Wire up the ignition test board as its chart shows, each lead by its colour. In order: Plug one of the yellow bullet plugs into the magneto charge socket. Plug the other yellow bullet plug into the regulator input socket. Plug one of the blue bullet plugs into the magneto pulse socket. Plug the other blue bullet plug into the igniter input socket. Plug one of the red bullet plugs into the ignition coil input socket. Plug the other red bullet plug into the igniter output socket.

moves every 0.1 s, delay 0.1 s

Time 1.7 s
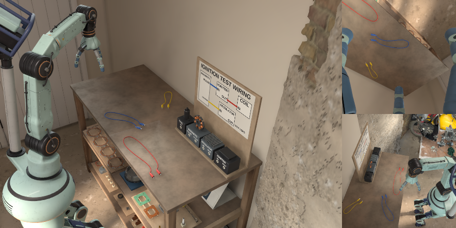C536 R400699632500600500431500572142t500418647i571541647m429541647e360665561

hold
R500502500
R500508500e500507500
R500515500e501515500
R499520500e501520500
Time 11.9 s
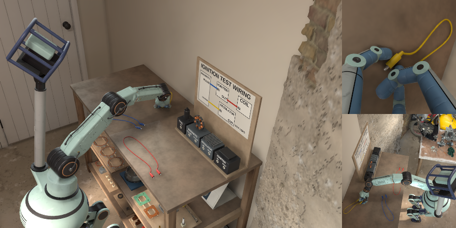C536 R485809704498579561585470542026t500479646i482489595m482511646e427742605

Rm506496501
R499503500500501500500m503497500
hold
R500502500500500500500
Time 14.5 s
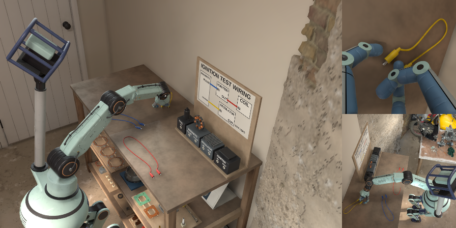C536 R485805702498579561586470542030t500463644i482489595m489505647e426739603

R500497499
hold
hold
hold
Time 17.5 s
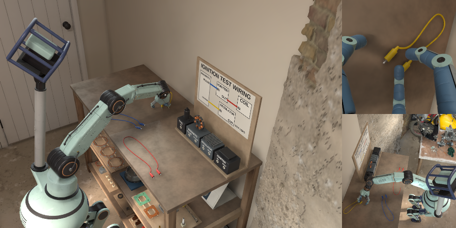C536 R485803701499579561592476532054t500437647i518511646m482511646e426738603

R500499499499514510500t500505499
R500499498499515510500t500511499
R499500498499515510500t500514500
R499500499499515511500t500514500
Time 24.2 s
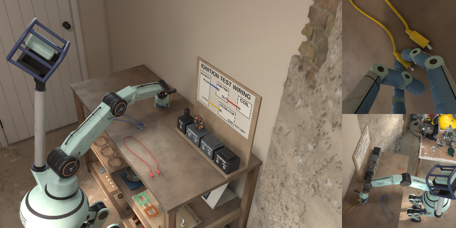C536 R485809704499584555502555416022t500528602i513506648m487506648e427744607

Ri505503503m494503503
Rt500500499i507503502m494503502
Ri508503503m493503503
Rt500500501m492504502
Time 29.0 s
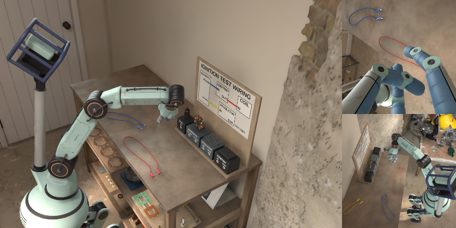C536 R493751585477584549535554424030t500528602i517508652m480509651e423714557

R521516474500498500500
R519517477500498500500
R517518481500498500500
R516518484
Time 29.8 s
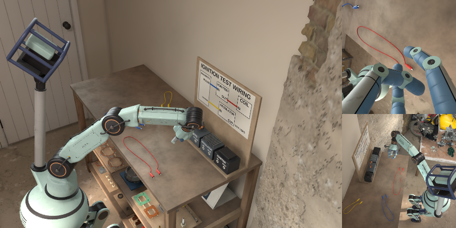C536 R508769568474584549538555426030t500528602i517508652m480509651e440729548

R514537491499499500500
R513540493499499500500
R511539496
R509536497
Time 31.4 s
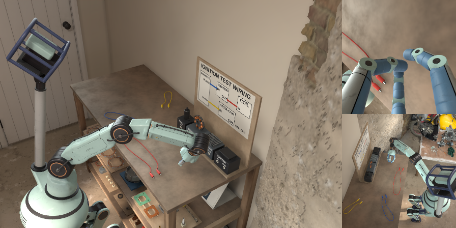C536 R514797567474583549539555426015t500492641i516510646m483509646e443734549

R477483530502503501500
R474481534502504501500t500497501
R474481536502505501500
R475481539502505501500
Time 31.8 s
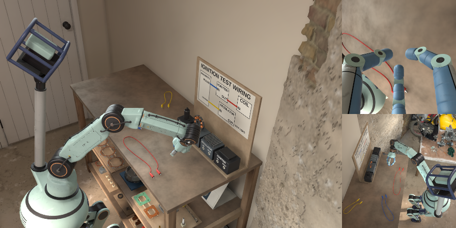C536 R504789580476582552534557425025t500480646i518510647m482510646e432721556

R476482541502504501500
R478485540502504501500
R480487540502505501500
R480489539502505501500
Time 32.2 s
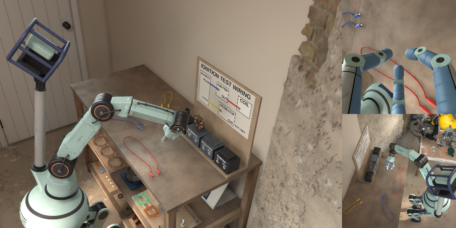C536 R493782598479580556528560425025t500480646i518510647m482510646e420713562

R480490539503504501500
R481492539503504500500
R483494538502505500500
R484495538502505501500
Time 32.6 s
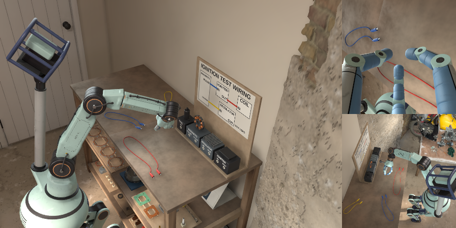C536 R486778613482578559523562425025t500480646i518510647m482510646e413709565

R485497539503504501500
R488500539503504500500
R489503541502505500500
R491504544503505501500
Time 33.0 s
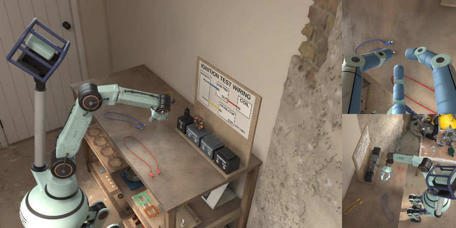C536 R479777630485576563517565426025t500480646i518510647m482510646e408707568

R494504547503505501500
R498507549503505500500
R501509548503505500500
R503511548503505500500
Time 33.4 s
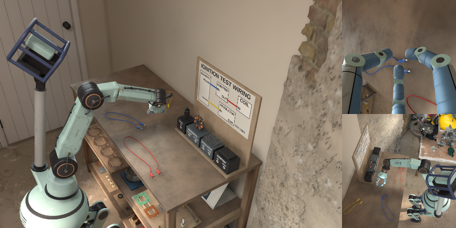C536 R477779650489574566511567427025t500480646i518510647m482510646e408708572

R503513547503505500500
R505513544503505500500
R507514543503505500500
R508517540503504499500
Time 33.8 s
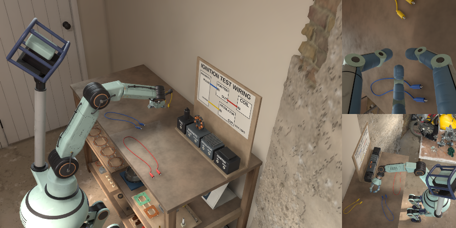C536 R478785673494571570505570429025t500480646i518510647m482510646e415716583

R508521538502503499500
R509525534502503500500
R510527530502503500500
R510524525502502499500
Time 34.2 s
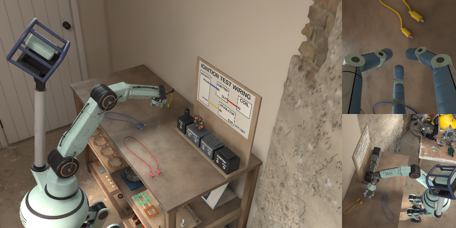C536 R481793688497570571502571430025t500480646i518510647m482510646e420722590

R509518519502501499500
R506512512
R503508507501501500500
hold
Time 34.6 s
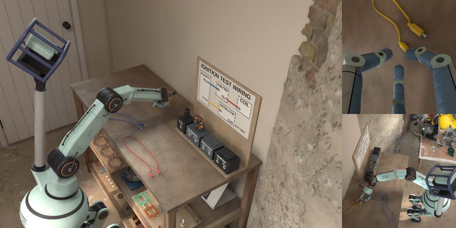C536 R485801697498568573501573432025t500480646i518510647m482510646e424731596

R501501501
hold
hold
R500501500
R499501501
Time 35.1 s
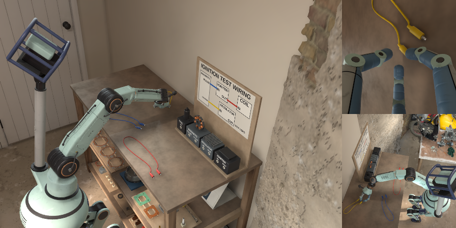C536 R485802697499568573500573432025t500480646i518510647m482510646e424731597

R499503503
R499505504
R500507506
R500508507
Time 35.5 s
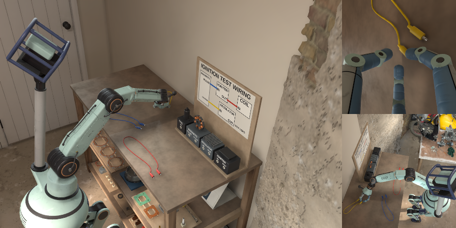C536 R485803698499568573500573432025t500480646i518510647m482510646e425732597

R500509507
R500508507
R500507506
R500506505
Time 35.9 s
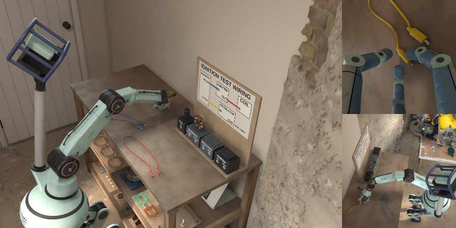C536 R485807702499568573500573432025t500480646i518510647m482510646e426735600

R500503503
R500501502
hold
hold
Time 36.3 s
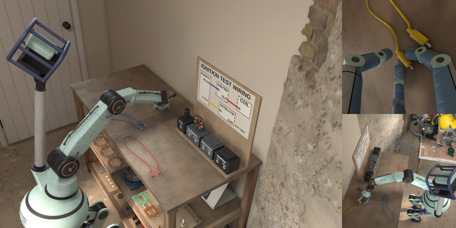C536 R484809703499568573500573432025t500480646i518510647m482510646e426736601

hold
Rt500504500i496498500m504498500
hold
Rt500504500i496497500
Rt500504500i496497500m504498500
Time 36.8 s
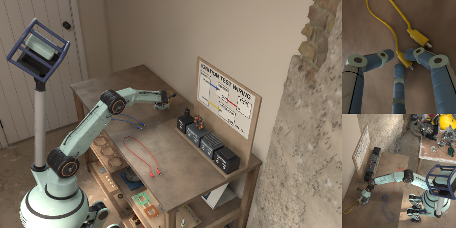C536 R485809703499568573500573432018t500483646i515509647m485508646e426736601

Rt500504500i496497500m504498500
Rt500504500i495498500
Rt500504500i495498500m504498500
Rt500504500i497499499m502499500
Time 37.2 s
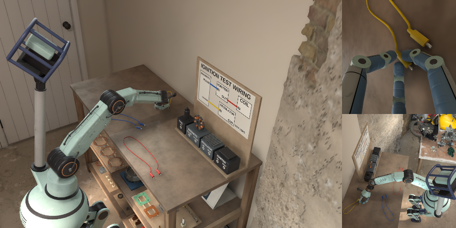C536 R485809703499568573500573432009t500488646i511506647m488507647e426736601

R500501500t500504500i500500499m500501500
Rt500504500
Rt500504501m500501500
R500500500t500500499i498500499m502499499
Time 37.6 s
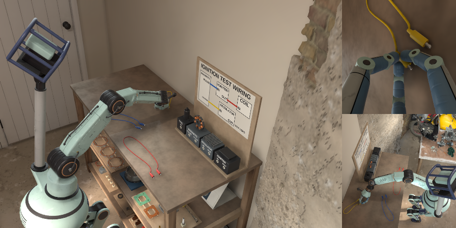C536 R484809703499568573500573432006t500493646i511505646m488506647e426736601

Rt500502498i494497497m506497497
Rt500505496i490495495m510495495
Rt500506496i489495494m511494494
Rt500506497
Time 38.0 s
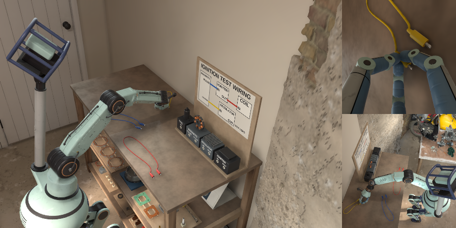C536 R485809703499568573500573432002t500495645i510504646m490504646e426736601

hold
hold
hold
R500499499t500503498i491496495m509497495
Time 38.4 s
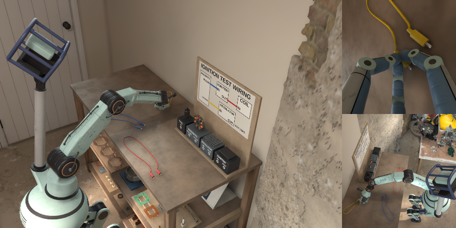C536 R484809703499568573500573432001t500495645i510504646m490504646e426736601

R500497498t500495500i498500498m503501498
R500494496t500487501i505505500m495505500
R500492494500499499500t500485502i508507501m493507501
R500491492499497496500i509507502m492506502
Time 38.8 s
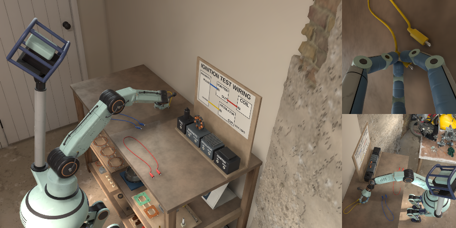C536 R485807702499568573501573432009t500487645i511506645m488506645e426735600

R500491492499494494500i505503501
R500490492499492492500
R500490492498492491500m499500500
R500492494498492491500
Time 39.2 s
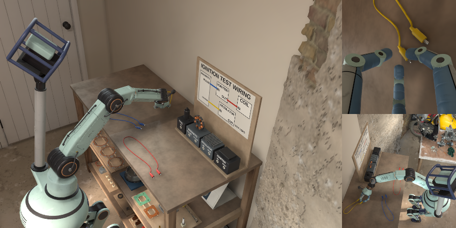C536 R485803698499569572514572432025t500479647i518510646m482510647e425732598

R500493495499491491500
R500496497499490491500
R500498498498490490500
R500500499498490490500
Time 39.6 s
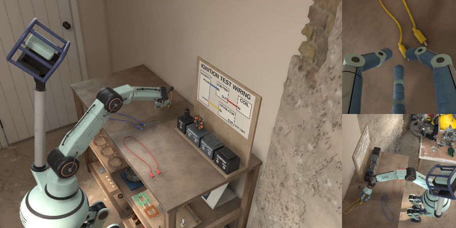C536 R485800696499571571534567434025t500479647i518510646m482510647e424730596

R500499500499489490500
R500500500498489489500
R500500500498489489500
R500500500499488489500
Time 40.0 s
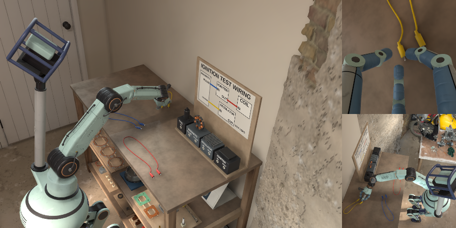C536 R485800696499573569557557440025t500479647i518510646m482510647e423730597

R501501500498488489500
R501500501498488489500
R500499501498487489500
R499500500498487489500
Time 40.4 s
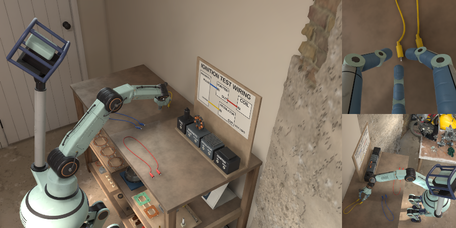C536 R485800696499575566576544452025t500479647i518510646m482510647e424731597

R499500500499487488500
R500499500499487488500
R500499500498486488500
R500500500498486489500
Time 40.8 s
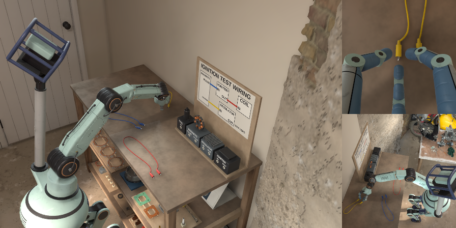C536 R485800696499576565589530465025t500479647i518510646m482510647e424731598

R500500500498486489500
R500500500498486488500
R500500501498486488500
R500500501498486489500
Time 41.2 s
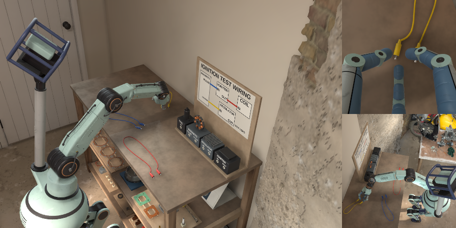C536 R485800696499578563598513485025t500479647i518510646m482510647e424732598

R501500500498485489500
R500500500498485489500
R500500500498485488500
R500500500498486489500
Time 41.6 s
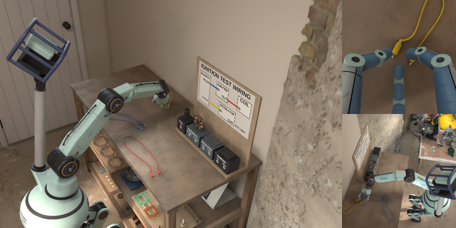C536 R485800696499580560600496508025t500479647i518510646m482510647e424733599

R500500500498485489500
R500500500498485489500
R499500501498485489500
R499500501498485490500
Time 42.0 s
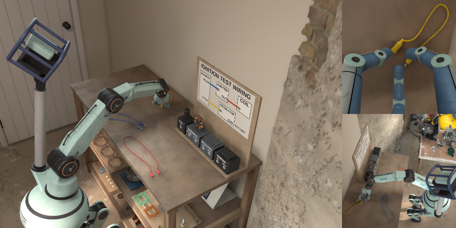C536 R485800696500582557592478532025t500479647i518510646m482510647e424733600

R500500500498485490500
R501500500498486490500
R500500500498486490500
R500500500499486491500
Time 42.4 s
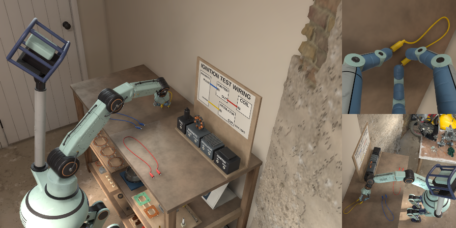C536 R485800696500583555580467550025t500479647i518510646m482510647e424734601

R500500500499485491500
R500500500498486491500
R500500500498486491500
R500500500498486492500
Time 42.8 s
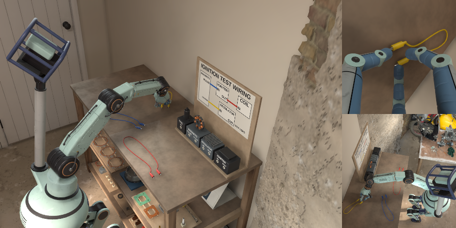C536 R485800696500585553562459566025t500479647i518510646m482510647e424735602

R500500500498487492500
R500499501499487492500
R500499501499487492500
R500500500498488493500
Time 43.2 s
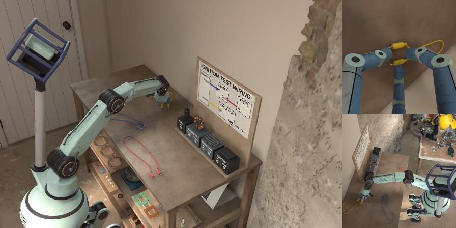C536 R485800696499586551542454578025t500479647i518510646m482510647e424736602

R500501500498488493500
R500500500499488493500
R500500500499488493500
R500500500499489494500
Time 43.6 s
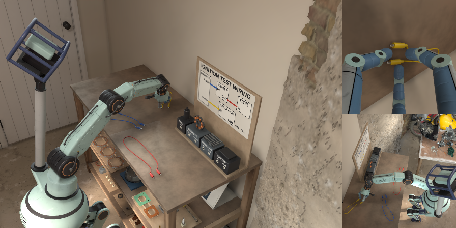C536 R485800696499587549522452585025t500479647i518510646m482510647e425737603

R500500501498490494500
R500500501498490495500
R500500500499491495500
R500500500500495497500
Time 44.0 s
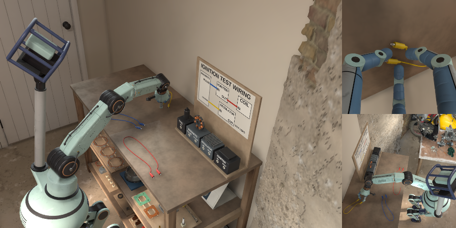C536 R485800696499588547502453588025t500479647i518510646m482510647e425738604

hold
R500500500
hold
Rt500503501
Rt500507498
Rt500510495
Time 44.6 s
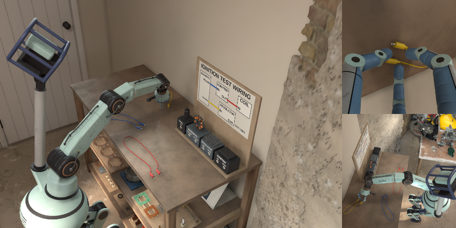C536 R485800696499588547501453588025t500480647i518510646m482510647e425738604

Rt500510495
Rt500510495
Rt500510494
Rt500509494
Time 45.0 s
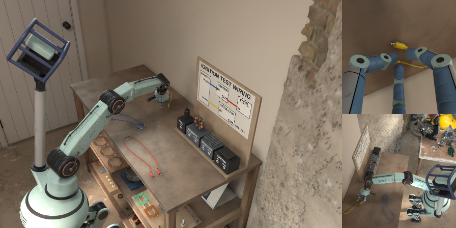C536 R485800696499588547501453588016t500493641i518510646m482510647e425738604

Rt500509493
Rt500509493
Rt500508493
Rt500508492
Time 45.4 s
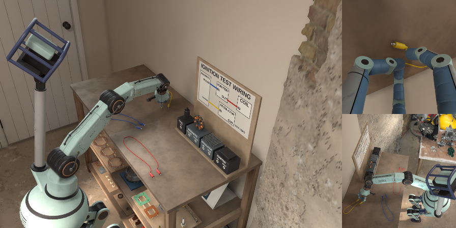C536 R485800696499588547501453588014t500505633i518510646m482510647e425738604

Rt500507493
Rt500507492
Rt500506494
R500502501t500506494
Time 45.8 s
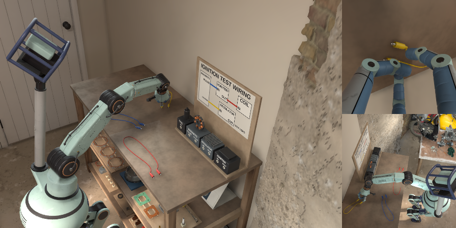C536 R485800696499588547501453588021t500514623i518510646m482510647e425738604

R500503501t500506494
R500505502t500506494
R500508503t500505494
R499511505t500505494
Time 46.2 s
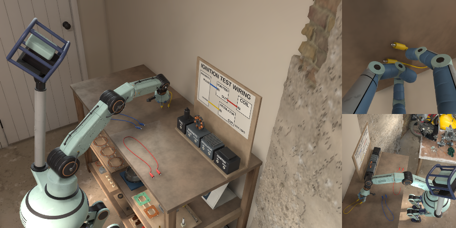C536 R485802696499588547501453588025t500520617i518510646m482510647e425739605

R499513505
R499514505t500502496
R499514505t500501497
R500512504500501499500t500501498
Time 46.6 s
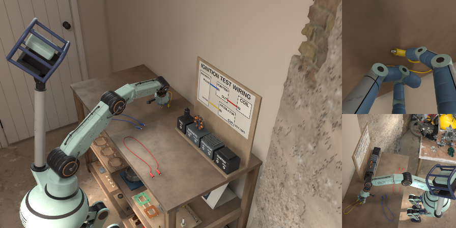C536 R484808699499588547501453588028t500525610i518510646m482510647e426742607

R500509503t500501498
R500506502t500501498
R500504501t500501498
Rt500501498
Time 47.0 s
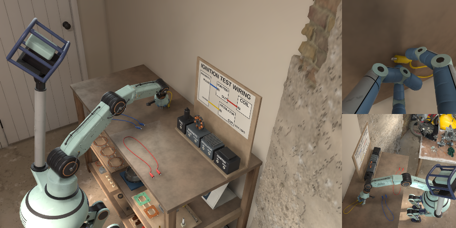C536 R484811700501588547501453588029t500526608i518510646m482510647e426743607

R500500500t500501498
hold
Rt500500498
Rt500500498i497499500
Rt500501498m503499501
Rt500501497i498498500
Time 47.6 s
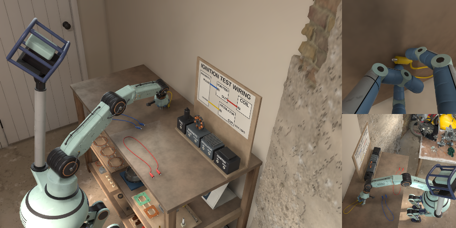C536 R484811700501588547501453588029t500527604i517510646m482510646e426743607

Rt500501498i498498500
Rt500500499i498498500m503499500
Ri497499500m502498500
Ri497499500
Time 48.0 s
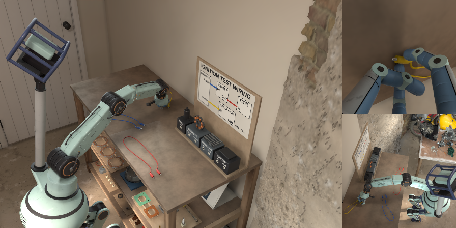C536 R484811700501588547501453588026t500528602i514508647m484510648e426743607

hold
Ri498498500
Rt500500499i498498500
Ri498497500
Rt500500501m501498500
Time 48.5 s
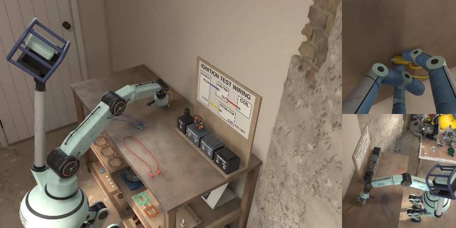C536 R484811700501588547501453588024t500528601i512507647m485509648e426743607

Ri499496500m501499500
Rm502499500
Ri499495500
R501501500t500500499m501499500
R501500500t500500498i499496500m501499500
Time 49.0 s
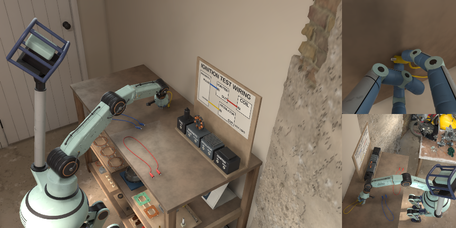C536 R484811700501588547501453588022t500528603i511507648m486508648e426743607

R501498500t500500499
R500495499
R500492500t500500501m501499500
R501492500
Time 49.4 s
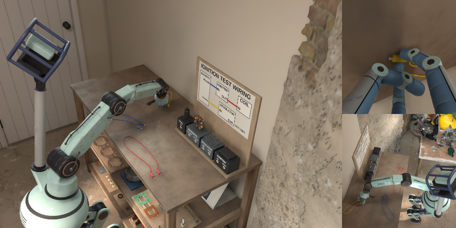C536 R484809700501588547501453588020t500528602i511503648m486507648e425742607

R501494500t500500499
R500496500
hold
R500500501t500500499
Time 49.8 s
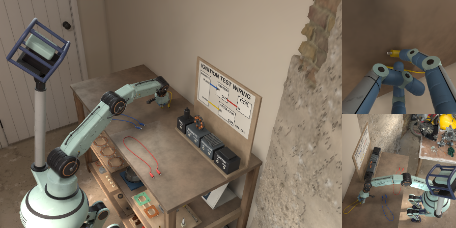C536 R484807700501588547501453588020t500528601i510503648m487507648e425742607

Rt500499500
hold
Rt500499500
R499498499t500499499
R499496498499500500500t500500499
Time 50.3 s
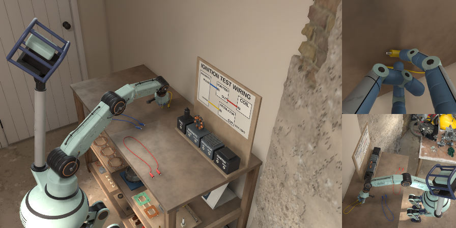C536 R484807700501588547501453588019t500527601i510503648m487507648e425743607

R499492496498500500500t500500498
R499488495498499500500
R499483494497499500500t500501500
R499479493496500500500
